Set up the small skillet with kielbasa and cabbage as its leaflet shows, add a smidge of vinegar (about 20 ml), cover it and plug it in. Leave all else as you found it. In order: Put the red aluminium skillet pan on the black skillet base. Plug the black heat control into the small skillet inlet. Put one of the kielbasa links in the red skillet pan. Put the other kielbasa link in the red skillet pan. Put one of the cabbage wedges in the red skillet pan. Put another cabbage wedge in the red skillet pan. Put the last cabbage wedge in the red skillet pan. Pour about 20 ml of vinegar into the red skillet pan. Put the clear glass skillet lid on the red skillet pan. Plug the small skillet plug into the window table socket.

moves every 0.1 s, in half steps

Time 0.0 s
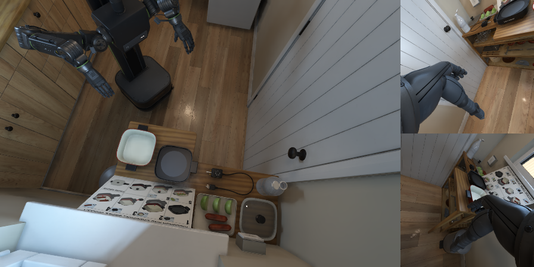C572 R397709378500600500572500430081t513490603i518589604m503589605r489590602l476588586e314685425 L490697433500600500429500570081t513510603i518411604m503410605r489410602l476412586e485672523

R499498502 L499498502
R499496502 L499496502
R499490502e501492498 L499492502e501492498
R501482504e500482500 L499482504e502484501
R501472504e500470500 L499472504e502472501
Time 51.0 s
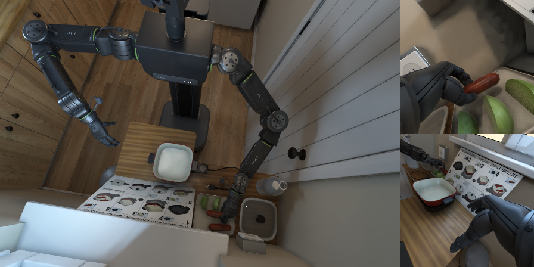C572 R420701315540591511527500404081t513490603i518589604m503589605r490590602l476588586e358654397 L541735229470585456517550585021t513478604i520445605m506443605r492466548l482466544e591680327

hold
L502490507
hold
hold
Lt503482495r500499499l500499499
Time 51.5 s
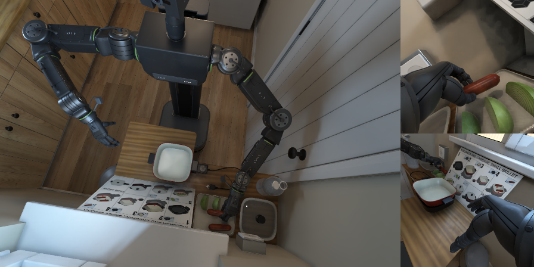C572 R420702315540591511527500404081t513490603i518589604m503589605r490590602l476588586e358654397 L541733230470585456517550585021t512478604i520445605m505443605r492466548l482466544e593677328

L499494504
L493484511
L484470521502500501500e511466497
L469448537504498501500r499499500e519444499
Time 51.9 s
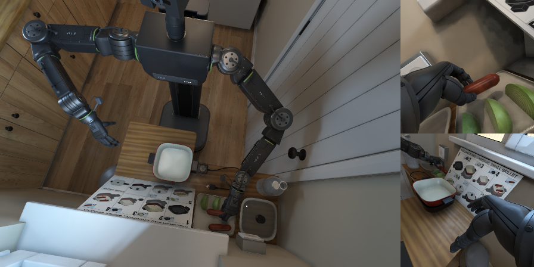C572 R420701315540591511527500404081t513490603i518589604m503589605r490590602l476588586e358654397 L540731231470585456517550585021t513478604i520445605m505443605r492465547l482465543e594675328

L457428553503498503500e524432502
L442422569505496503500
L429426580505498503500
L413444586507498504500
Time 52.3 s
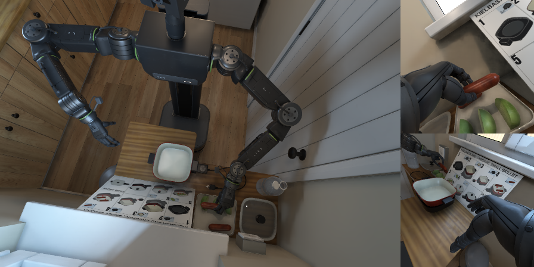C572 R420701315540591511527500404081t513490603i518589604m503589605r490590602l476588586e358653397 L532720240470585457514548586021t513477604i520445605m505443605r491464547l482465543e598665328

L402460586507498504500
L394478587507498504500e480500476
L390486586507498504500e468508466
L387494588e456516457
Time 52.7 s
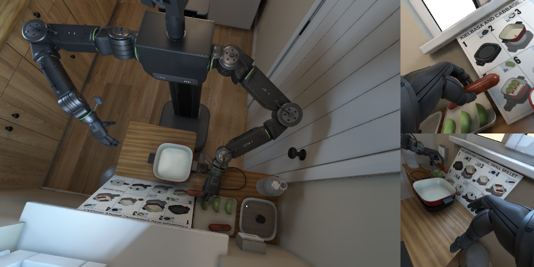C572 R420701315540591511527500404081t513490603i518589604m503589605r490590602l476588586e358653397 L518715252469586460512546588021t513477604i520445605m505443605r491464547l482465543e596664326

L384498585506498502500e443524450
L384504585e430532446
L387508581503498503500e421538448
L400522572503498503500e421544454
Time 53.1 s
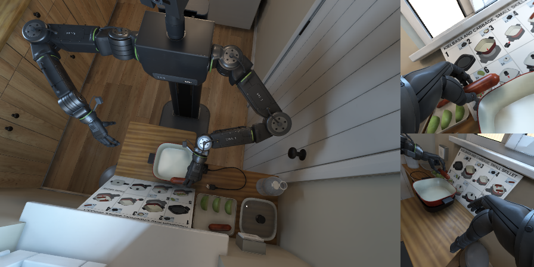C572 R420701315540591511527500404081t513490603i518589604m503589605r490590602l476588586e358653397 L496715267468587462510543590020t513477604i520445605m505443605r491464547l482465543e585669318

L418536559
L448556540
L473570524
L491570512
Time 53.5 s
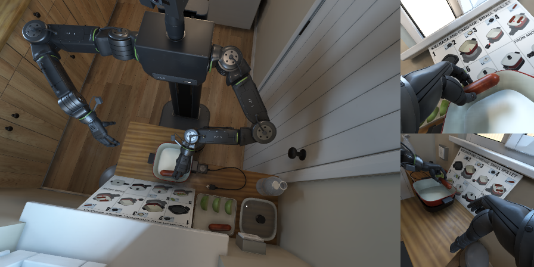C572 R420702315540591511527500404081t513490603i518589604m503589605r490590602l476588586e358654397 L486722275468587462509542590020t513477604i520445605m505443605r491464547l482465543e576677314

L497562505e486530505
L499544502
L501528502
L501512502
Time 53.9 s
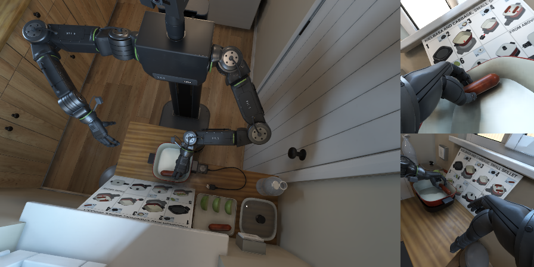C572 R420701315540591511527500404081t513490603i518589604m503589605r490590602l476588586e358654397 L485732275468587463509542590020t513477604i520445605m505443605r491464547l482465543e574681314

hold
hold
hold
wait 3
L504500501
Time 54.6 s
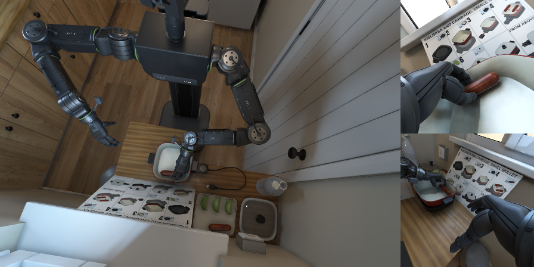C572 R420702315540591511527500404081t513490603i518589604m503589605r490590602l476588586e358654397 L485733275468587463509542590020t513477604i520445605m505444605r491464547l482465543e574682315

hold
hold
hold
L501498502t502487496i499507498m500505498
L500494506t500496499i499502499m500502499
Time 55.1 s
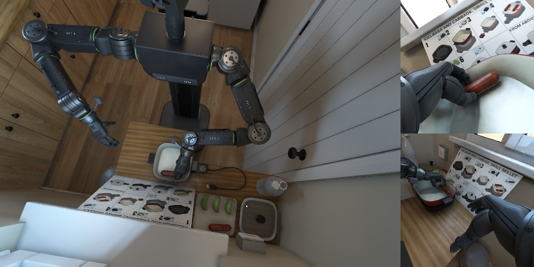C572 R420702315540591511527500404081t513490603i518589604m503589605r490590602l476588586e358654397 L485733275468587463509542590020t514477604i520445605m505444605r491464547l482465543e574682315

L501482513t500501500i500499500m500499500
L505466520t500501500i500499500m500499500
L511442522t500501500i500498500m500498500
L520424520501498498500t500505500i500494500m500495500r500500501l500501502e521460497
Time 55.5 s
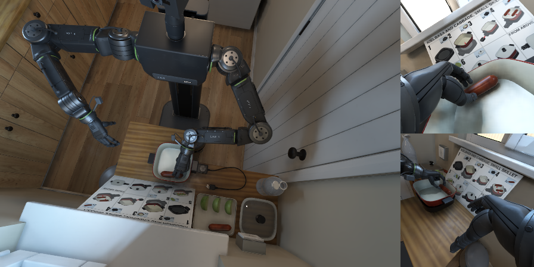C572 R420702315540591511527500404081t513490603i518589604m503589605r490590602l476588586e358654397 L485730277468587463509542590022t514478604i520444605m505443605r491464547l482465543e575680315

L535420495497496495500t499505500i500494500r501503503l500501503e530448498
L550428468496494491500r500501505l501502503
L569448436495492488500r500501503l501501504
L579468414495490488500r500500502l500500503
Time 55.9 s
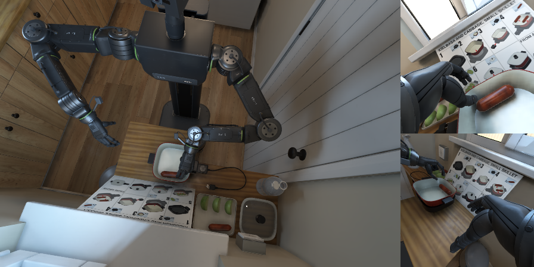C572 R420702315540591511527500404081t513490603i518589604m503589605r490590602l476588586e358653397 L492717274472587460508543590033t513483604i520438605m505438605r491466551l482467546e581672315

L589492402493490488500r500500502l500500503e538466519
L592510398495490488500
L593524394495490488500r500500502
L595530393495490488500r500500502l500500501
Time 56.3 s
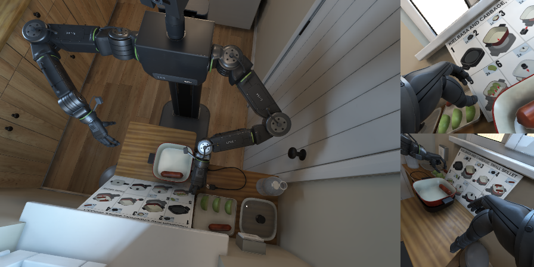C572 R420701315540591511527500404081t513490603i518589604m503589605r490590602l476588586e358653397 L507717257480588457507545589033t513483604i520438605m505438605r492466554l482467549e587667318

L594534395495492488500
L596538397495492488500e501500502
L595542401495492488500r500500501e493504496
L595546401494490490500e484510490
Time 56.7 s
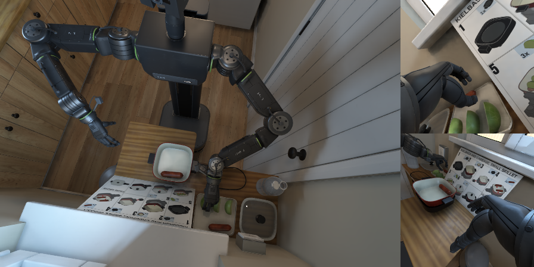C572 R420701315540591511527500404081t513490603i518589604m503589605r490590602l476588586e358653397 L522723240488588454506547588033t513483604i520438605m505438605r492466555l482467550e588667319

L588550404494490490500
L578550409494490490500
L563540426494492490500
L545528448496494493500
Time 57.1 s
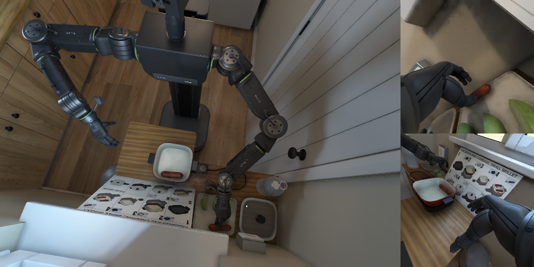C572 R420702315540591511527500404081t513490603i518589604m503589605r490590602l476588586e358653397 L536731224495587451504549587033t513483604i520438605m505438605r492466556l482467550e584671317

L527514470
hold
hold
hold
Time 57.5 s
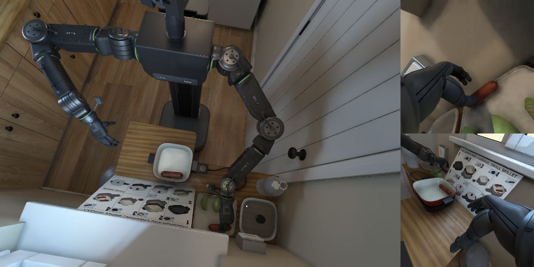C572 R420701315540591511527500404081t513490603i518589604m503589605r490590602l476588586e358653397 L539733220498587450503550587033t513483604i520438605m505438605r492466556l482467550e582672316

hold
hold
L502512494500502500500t500502500i500498500m500498500
L502526486
L502542476
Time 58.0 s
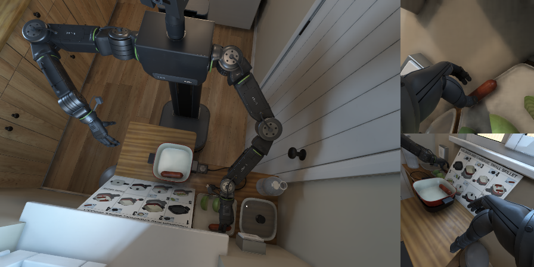C572 R420701315540591511527500404081t513490603i518589604m503589605r490590602l476588586e358653397 L539735219497587450504550587036t513485604i520436605m505436605r492466556l482467550e581674316

L501550471500502500500
L500546475
L499534481
L500518492
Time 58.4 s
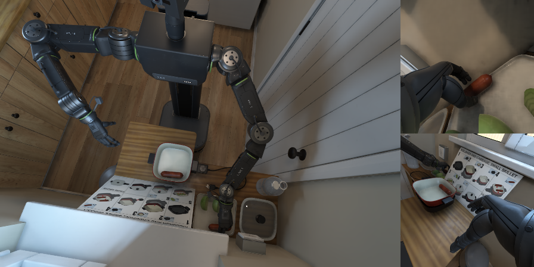C572 R420702315540591511527500404081t513490603i518589604m503589605r490590602l476588586e358653397 L539743214497587451505550587037t513485604i520436605m505436605r492466556l482467550e574679314

L501508498
hold
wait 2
Lt500497500i500503500m500502500
Lt500495500i500505500m500505500
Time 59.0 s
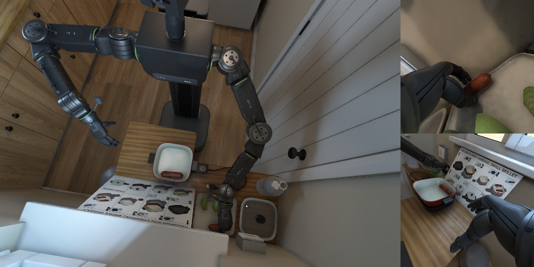C572 R420701315540591511527500404081t513490603i518589604m503589605r490590602l476588586e358653397 L539743214497587450505550587036t513484604i520436605m505436605r492466556l482467550e573680314

Li500505500
Lt500496500i500505500m500505500
Lt500497500i500505500m500505500
Lt500497500i499500500m500502500
Lt500495499i499503499m500502499r500500499
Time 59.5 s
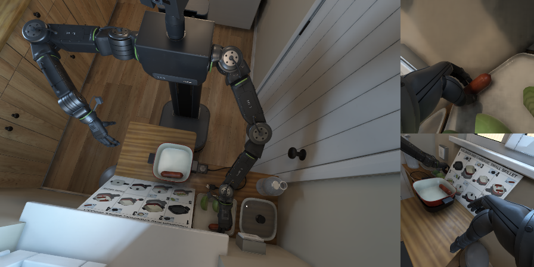C572 R420701315540591511527500404081t513490603i518589604m503589605r490590602l476588586e358653397 L539743214497587450505550587026t513480604i520441606m505442605r492466556l482467550e573680314

Lt501488497i499506498m500504498r500500498l501500498
Lt502483495i499509498m499508497r500500497
hold
L501496502t501484496i499510498m499508498r500500498l500500498e497494495
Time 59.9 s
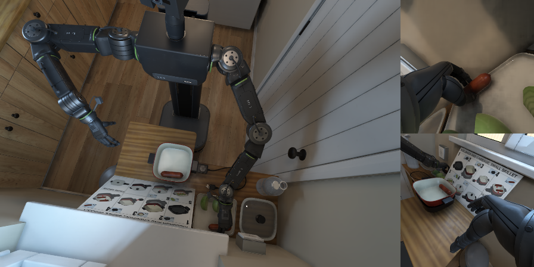C572 R420701315540591511527500404081t513490603i518589604m503589605r490590602l476588586e358653397 L539743214497587450505550587022t513478604i520443605m505443605r492466553l482467548e573680314

L503492505r500500498e503488497
L504482509m500508497r500500498l500500498
L503464519r500500498l500500498
L500446529
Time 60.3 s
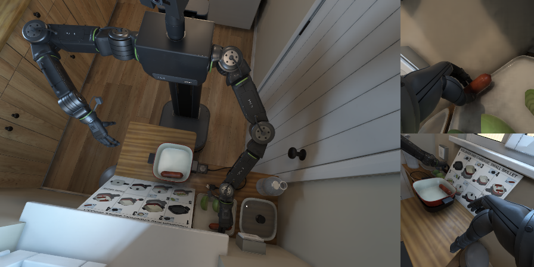C572 R420702315540591511527500404081t513490603i518589604m503589605r490590602l476588586e358653397 L540740215497587450505550587021t512478604i520444605m505444605r492466550l482467546e575678314

L501442533t502483495m500507498r500500498l500499498
L502452530
L501470521
Lr500499499l500499499
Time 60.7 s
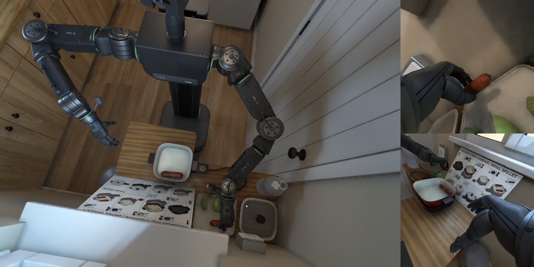C572 R420701315540591511527500404081t513490603i518589604m503589605r490590602l476588586e358653397 L540733220497587450505550587021t512478604i520444605m505444605r492466549l482466544e582672316

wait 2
L501498502
Lt501483495r500499499l500500499
L497496510
L490490520504500499500
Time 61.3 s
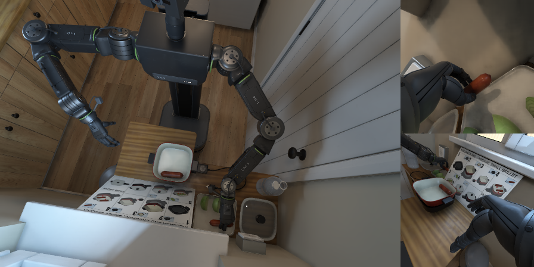C572 R420701315540591511527500404081t513490603i518589604m503589605r490590602l476588586e358653397 L540733220497587450505550587021t512478604i520444605m505444605r492465547l482465543e582672316

L479482540511502499500
L466470565517502498500e522458504
L454460587523502498500e525448507
L446454601528504497500e523444506
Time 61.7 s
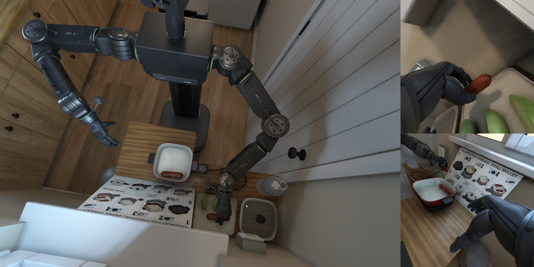C572 R420701315540591511527500404081t513490603i518589604m503589605r490590602l476588586e358653397 L535729229497590457505543590021t512478604i520444605m505444605r492465547l482465543e586667317

L440452608530504496500e519448505
L435452611532504496500e509452498
L430454614534504497500
L426456613534504497500
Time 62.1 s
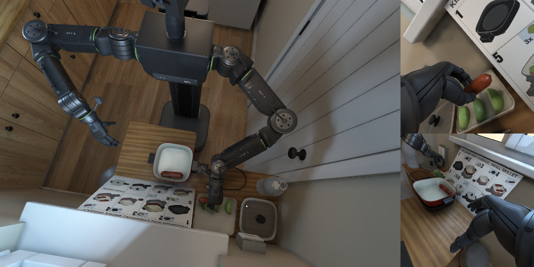C572 R420702315540591511527500404081t513490603i518589604m503589605r490590602l476588586e358654397 L526723244498595470507530595021t512477604i520444605m505444605r492465547l482465543e588659318

L423458610535504495500
L420462607535504495500
L417470608533504494500e457472466
Re501496498 L416480612530504496500e444466462
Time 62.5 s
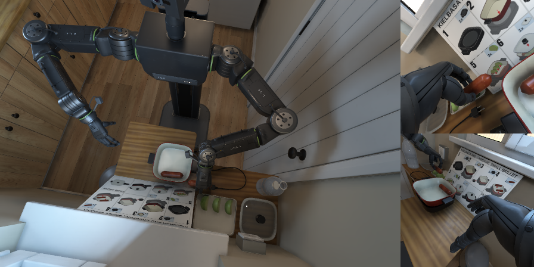C572 R420702315540591511527500404081t513490603i518589604m503589605r490590602l476588586e358654397 L512716264500600490510510599021t512477604i520444605m505444605r492465547l482465543e584654314

L414490613528504497500e429448456
Re501494498 L414496613526504497500e413434454
L415502610524502496500e396424455
L415508608524502496500e382424460
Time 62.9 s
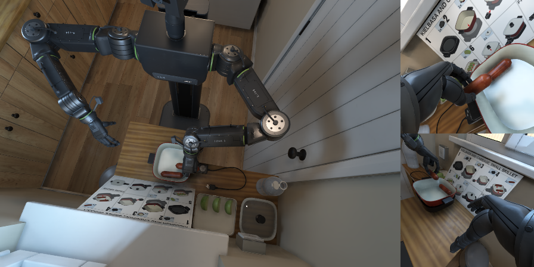C572 R420702315540591511527500404081t513490603i518589604m503589605r490590602l476588586e358653397 L499715281501600503512497599021t512477604i520444605m505444605r492465547l482465543e572645307

L422516597522502496500e382438468
L433530586519502497500e389456474
L452548564e408486481
L471564540509500498500e434516484
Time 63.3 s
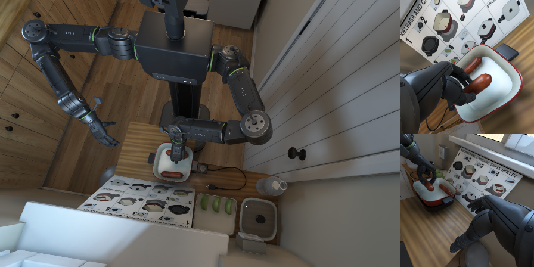C572 R419701315540591511527500404081t513490603i518589604m503589605r490590602l476588586e358653397 L485720297504599515513485598020t512477604i520444605m505444605r492465547l482465543e554637302

L487570519e456538488
L497568510e473544491
L501554504
L503538503t503484495r499499499
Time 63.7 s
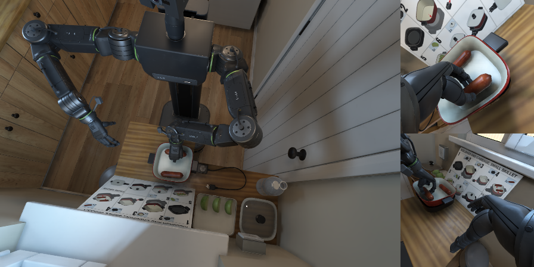C572 R420702315540591511527500404081t513490603i518589604m503589605r490590602l476588586e358654397 L484731300504598517512482598020t512477604i520444605m505444605r492465547l482465543e548643301

L503520503
hold
hold
hold
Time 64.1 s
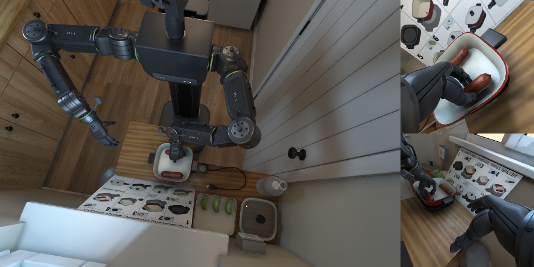C572 R420701316540591511527500404081t513490603i518589604m503589605r490590602l476588586e358654397 L484733300504598517513483598020t512477604i520444605m505444605r491464547l481465542e548645300

L502502499t502488497i499506499m500506498
L502498499t501496499i500502499m500502499
L503488495t500501500i500499500m500499500
L503472490t500501500i500498500m500498500
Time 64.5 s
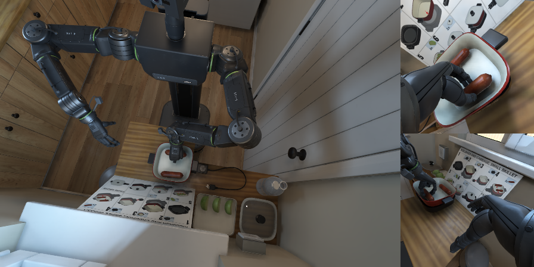C572 R420702315540591511527500404081t513490603i518589604m503589605r490590602l476588586e358654397 L484732299504598517513482598023t512479604i520443605m505443605r491464547l481465542e548645301

L504446486500502500500t500501500i500498500m500498500
L507426481500504500500t500502500i500497500m500497500e524444511
L517422474498512499500t500504500i500495500m500496500r500500501l500500501
L529430462499522498500t500504500i500496500r500502505l501502504
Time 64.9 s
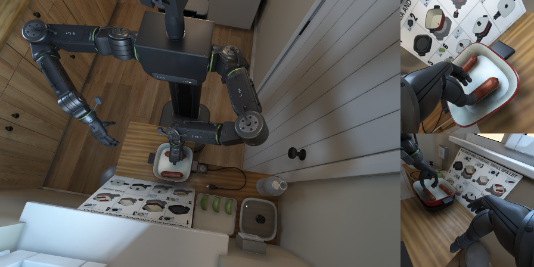C572 R420701315540591511527500404081t513490603i518589604m503589605r490590602l476588586e358653397 L485721295505598517516483597029t512481604i520439605m505440605r491464547l481465543e552637302

L541450455499532498500r500501504l500501503
L551468449499540496500m500499500r500501506l501501505
L558480447497544495500
L562486448497548495500r500501504l501501503e580504528
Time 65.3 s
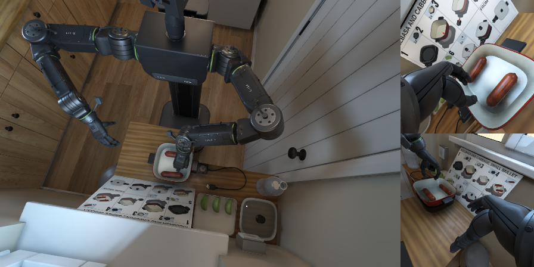C572 R420702315540591511527500404081t513490603i518589604m503589605r490590602l476588586e358653397 L493716287511598514537483591033t512483604i520438605m505438605r491466554l482467548e562632306

L565488445497548495500r500500502l500501502e581518530
L569496444497548495500l500500501e583532531
L574504441497548497500l500500501
L576510440495548497500e566532530
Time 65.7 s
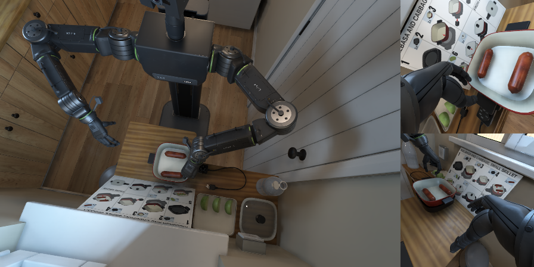C572 R420701315540591511527500404081t513490603i518589604m503589605r490590602l476588586e358654397 L503715279516598510557482580033t512483604i520438605m505438605r491466555l482467550e576636311

L579516436495548497500e559534528
L579518436495548497500
L577518436495548497500
L577520438495548497500
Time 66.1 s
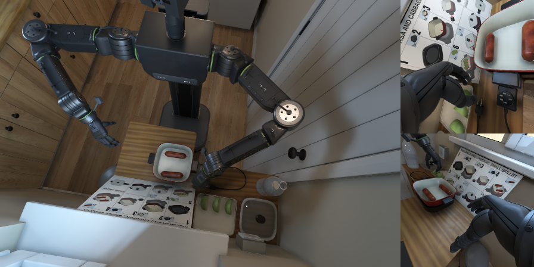C572 R420701315540591511527500404081t513490603i518589604m503589605r490590602l476588586e358653397 L517719267520598502578483560033t512483604i520438605m505438605r491466555l482467550e584641315

L577518438493548496500
L575520437493548496500
L572522439493548496500
L569524442494548498500
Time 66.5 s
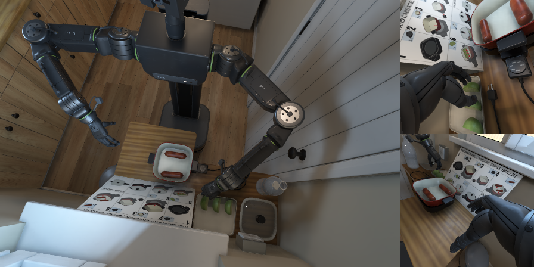C572 R420701315540591511527500404081t513490603i518589604m503589605r490590602l476588586e358653397 L529722256521598494591483537033t512483604i520438605m505438605r491466555l482467550e587646317

L567526443494548498500
L565528445492550500500
L561530444492550500500
L559530443492548498500
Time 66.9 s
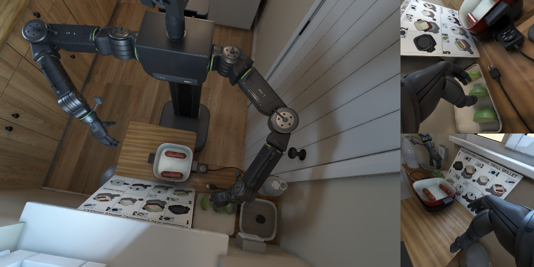C572 R420701315540591511527500404081t513490603i518589604m503589605r490590602l476588586e358653397 L539727246518597485598483512033t512483604i520438605m505438605r491466555l482467550e586654316

L556530447492546498500
L551530449494544498500
L539524461494536498500
L530516475496526499500
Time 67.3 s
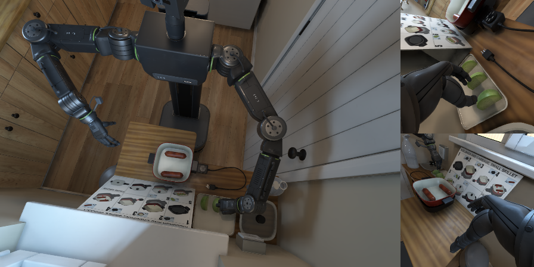C572 R420702315540591511527500404081t513490603i518589604m503589605r490590602l476588586e358653397 L547732238514597479598483489033t512483604i520438605m505438605r491466555l482467550e578662311

L518508488496514499500
hold
hold
hold
hold
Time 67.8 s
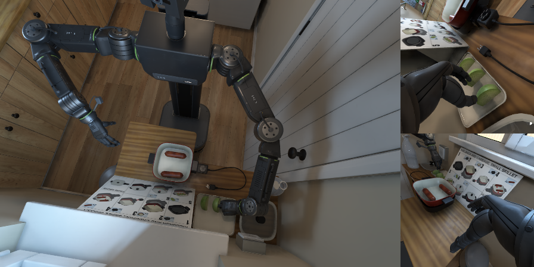C572 R420701315540591511527500404081t513490603i518589604m503589605r490590602l476588586e358653397 L549732237514596477597483485033t512483604i520438605m505438605r491466555l482467550e576664310

Lt501501500i500499500
Lt500507501i498492501m499507497
Lt500516501i496482501m499518483
Lt500523500i496477499m500524467
Lt500521498i495482497m501517463
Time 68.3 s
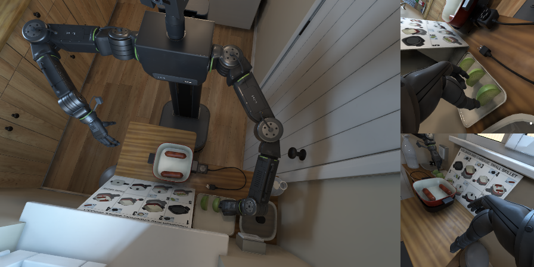C572 R420701315540591511527500404081t513490603i518589604m503589605r490590602l476588586e358653397 L548732236514596477597482485047t512498606i517421606m504457588r491466555l482467550e576663310

Lm501506476
Li497496499
Lm500500497
hold
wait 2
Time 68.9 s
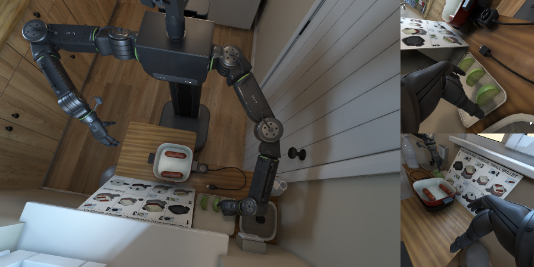C572 R420701315540591511527500404081t513490603i518589604m503589605r490590602l476588586e358653397 L548732236514596477597482485061t512511603i513411604m505463563r491466555l482467550e576663310

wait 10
L501502502t500492502i500509502
L503504503t500486502i500514502
L506508502500502500500t500485501i500515501
L506510502t500489500i500511500
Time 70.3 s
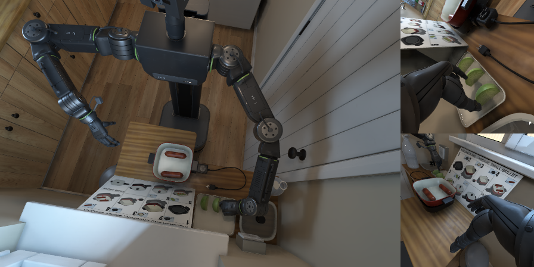C572 R420701315540591511527500404081t513490603i518589604m503589605r490590602l476588586e358653397 L549733236514596477597482485040t512497605i513426605m505463563r491466555l482467550e575664310

L506512502t500492499i500509500
L508512500t500497500i500505500
L508514500500502500500t500496500i500504500
L510520501t500496500
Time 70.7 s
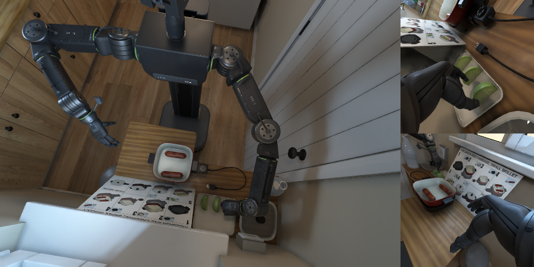C572 R420701315540591511527500404081t513490603i518589604m503589605r490590602l476588586e358653397 L550736236513596477597483484030t512491605i513433605m505463563r491466555l482467550e574666309

L510534503t500497500
L510546503t500499500i500503500
L510546503t501494499i501508499m500500498r500500499l500500499
L508538502t500499500i500499500m500500499r500501500l501500500
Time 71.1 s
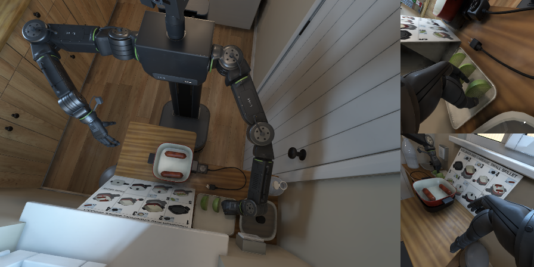C572 R420701315540591511527500404081t513490603i518589604m503589605r490590602l476588586e358653397 L552743236513596477597483483023t513486604i513438605m505463562r491466555l482467550e570670309

Li500497500l501500500
Lm500500501l500500501
hold
hold
Lt500496500i500503500
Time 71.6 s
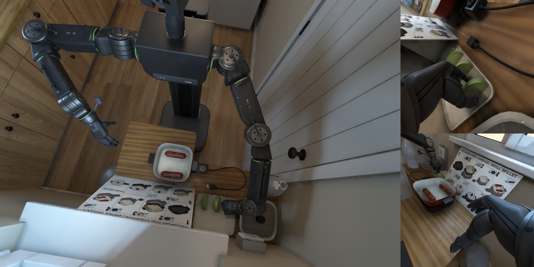C572 R420701315540591511527500404081t513490603i518589604m503589605r490590602l476588586e358653397 L552745236514596477597482483027t513488605i513434605m505463562r491467555l482467550e568672308

Lt500494500i500505500
hold
Lt500495500i500505500
Lt500495500i500505500
